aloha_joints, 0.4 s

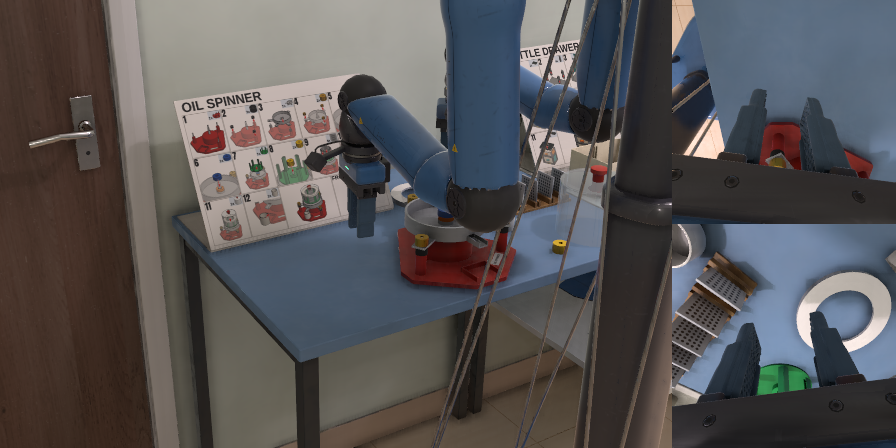R joints 10 -7 112 -3 -103 47, 395 -283 121, 4 -6 -100, 85 53 0, 44. L joints -20 -15 121 0 -107 -101, 323 127 132, 0 0 -100, 86 -51 0, 32. Torso joints 796. Base. Camera -515 1176 749, 59 -69 -42, -76 -65 -1
[-0.353, -0.256, 2.119, -0.004, -1.863, -1.758, 0.34, 0.176, -0.117, 1.957, -0.052, -1.790, 0.820, 0.47, 0.796, 0.000, 0.000, 0.000]

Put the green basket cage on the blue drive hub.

[-0.353, -0.256, 2.118, -0.004, -1.863, -1.758, 0.34, 0.464, 0.118, 1.645, -0.022, -1.744, 0.885, 0.47, 0.796, 0.000, 0.000, 0.000]
